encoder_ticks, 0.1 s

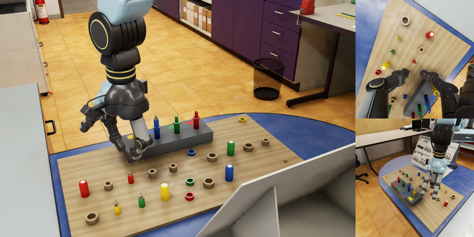R joints 10 41 -3 108 4 28 -2, 698 -141 115, 6 -2 -100, 97 -23 6, 26, tips 0 -26 176, 30 124 157, 0 23 178, -30 124 157. Torso joints 530. Camera 254 378 566, 44 -75 -49, -87 -49 -3
2159,2516,2011,3275,2091,2361,2024,26,0,-26,176,30,124,157,0,23,178,-30,124,157,530

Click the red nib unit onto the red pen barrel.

2188,2548,2042,3268,2073,2337,1961,27,0,-26,176,30,124,158,0,24,178,-30,125,157,530
